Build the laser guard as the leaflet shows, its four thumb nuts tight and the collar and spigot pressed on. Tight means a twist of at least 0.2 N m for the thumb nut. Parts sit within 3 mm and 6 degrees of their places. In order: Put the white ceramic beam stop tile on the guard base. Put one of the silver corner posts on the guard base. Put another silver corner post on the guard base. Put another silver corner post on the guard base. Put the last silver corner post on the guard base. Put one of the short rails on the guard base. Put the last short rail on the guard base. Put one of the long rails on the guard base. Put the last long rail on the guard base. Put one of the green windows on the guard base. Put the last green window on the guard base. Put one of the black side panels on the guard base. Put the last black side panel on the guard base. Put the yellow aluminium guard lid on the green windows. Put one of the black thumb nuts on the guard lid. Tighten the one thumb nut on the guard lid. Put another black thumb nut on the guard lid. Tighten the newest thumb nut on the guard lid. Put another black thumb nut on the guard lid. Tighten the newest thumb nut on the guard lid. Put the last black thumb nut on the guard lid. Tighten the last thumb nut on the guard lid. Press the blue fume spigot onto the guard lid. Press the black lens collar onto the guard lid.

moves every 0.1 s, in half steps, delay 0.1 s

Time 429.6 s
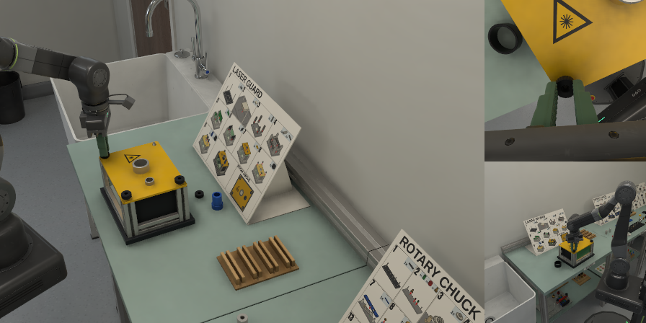C535 R401726586501600500504500400018e346610539

R491540497497518505500
R491540497499516504500
R491540497499516504500
R491540497497518505500
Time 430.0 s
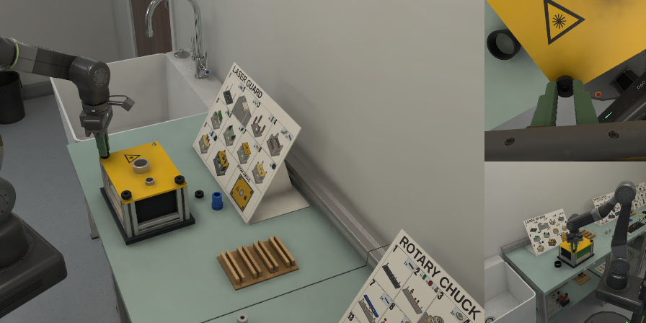C535 R401726585500600500495500400018e346610539

R491542497497518505500
R491542497499516504500
R493542498499516504500
R493542498497516503500
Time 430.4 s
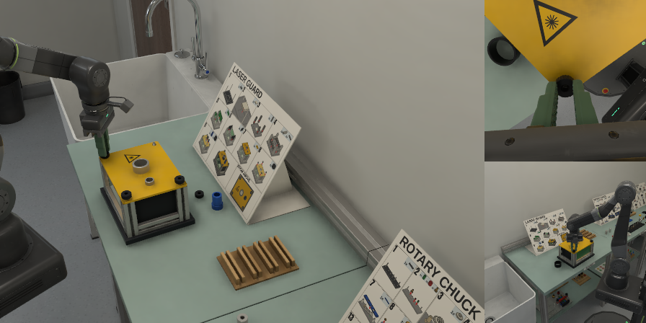C535 R401726585500600501484501401017e346610539

R493542498497512503500
hold
hold
R493534498
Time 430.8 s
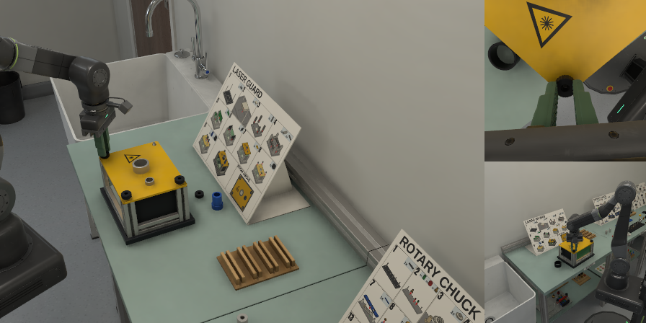C535 R401726585500600500477500403017e346610539

R496526499
R497514499499502503500
R497502499
R499490498500502500500
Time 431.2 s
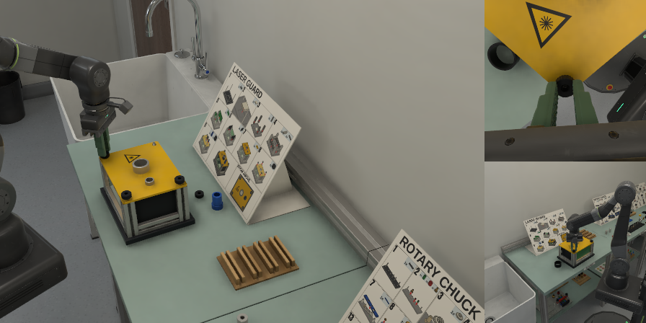C535 R401726585500600500477500403017e346611539

R501482497
R499482498
R499490498
R500496500
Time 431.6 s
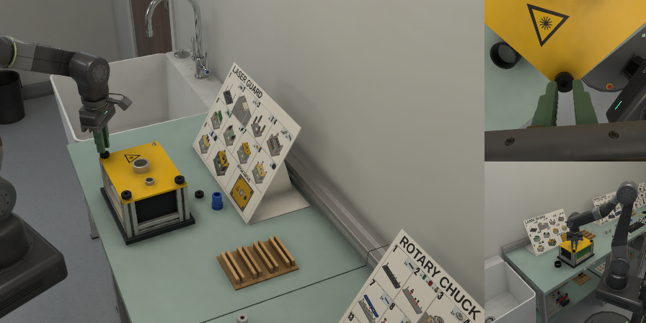C535 R401723585500600500476500403017e344610537

hold
hold
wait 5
R506498498500486500506
R516490497500468500516
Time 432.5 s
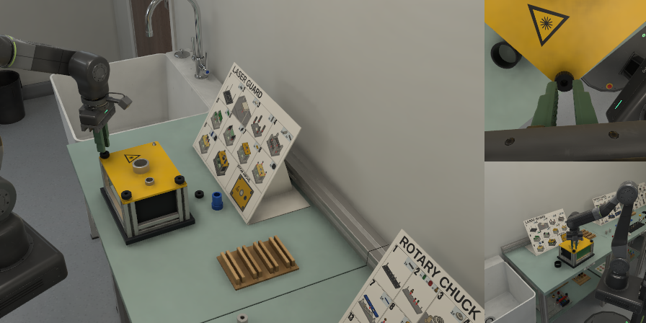C535 R401722585500600500476500403017e344610537

R524484496500452500500
R528480497500442500525
R531480498500438500500
R533484498500438500500
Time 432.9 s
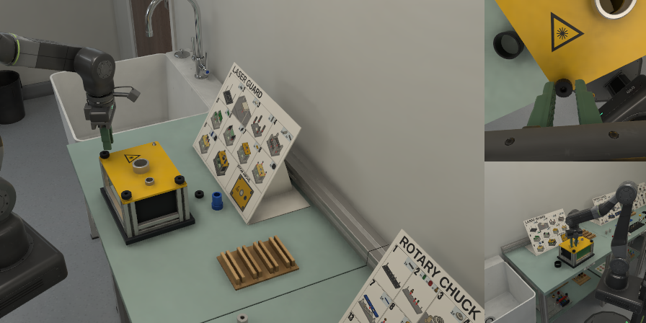C535 R405720585500600500503500400022e345610537

R537490499500436500500
R541494497500436500500
R542500499500436500500
R544502500499438498500
